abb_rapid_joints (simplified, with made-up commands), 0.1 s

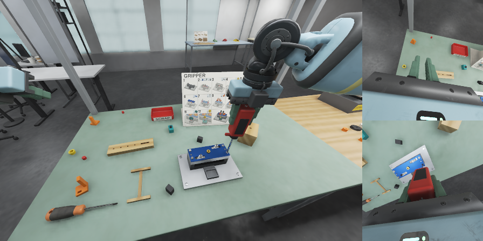R joints 133 40 -88 102 -74 100 -113, 476 -183 250, 1 0 -100, -5 -100 0, 42. L joints 122 78 -69 119 71 -84 47, 516 422 315, 71 11 -70, 15 -99 0, 16. Torso joints 423. Base. Head 0 40. Camera 189 0 491, 77 0 -64, 0 -100 0
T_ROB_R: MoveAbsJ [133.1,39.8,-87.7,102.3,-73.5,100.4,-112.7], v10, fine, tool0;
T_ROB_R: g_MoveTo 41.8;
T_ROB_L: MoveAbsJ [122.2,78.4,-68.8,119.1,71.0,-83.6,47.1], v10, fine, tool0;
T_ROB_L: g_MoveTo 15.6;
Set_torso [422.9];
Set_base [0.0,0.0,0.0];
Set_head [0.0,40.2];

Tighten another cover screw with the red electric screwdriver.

T_ROB_R: MoveAbsJ [132.2,40.2,-88.1,103.0,-74.2,99.5,-112.7], v50, fine, tool0;
T_ROB_R: g_MoveTo 31.9;
T_ROB_L: MoveAbsJ [122.4,78.2,-68.7,118.8,70.9,-83.7,47.0], v20, fine, tool0;
Set_base [0.0,-0.1,0.0];
Set_head [0.1,40.2];
